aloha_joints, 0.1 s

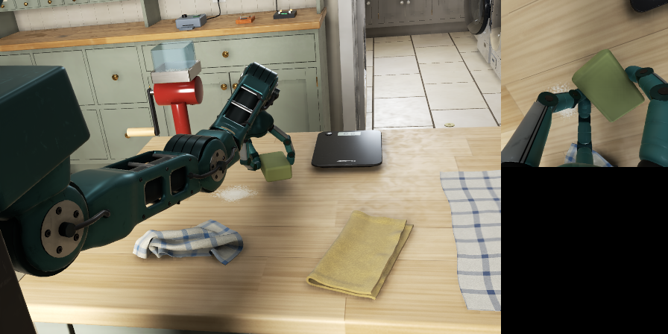R joints 15 71 39 34 -77 123, 745 -109 943, 17 -3 -98, -74 -66 -11, 39, tips 0 -4 150, 61 35 152, -7 4 143. Torso joints 552. Camera -380 -378 1466, 88 23 -41, 20 -97 -11
[0.254, 1.231, 0.689, 0.588, -1.341, 2.155, 0.26, 0.000, -0.004, 0.150, 0.061, 0.035, 0.152, -0.007, 0.004, 0.143, 0.552]

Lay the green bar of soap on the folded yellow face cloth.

[0.254, 1.234, 0.713, 0.583, -1.366, 2.171, 0.16, 0.000, 0.020, 0.132, 0.012, 0.007, 0.143, 0.003, -0.002, 0.136, 0.552]
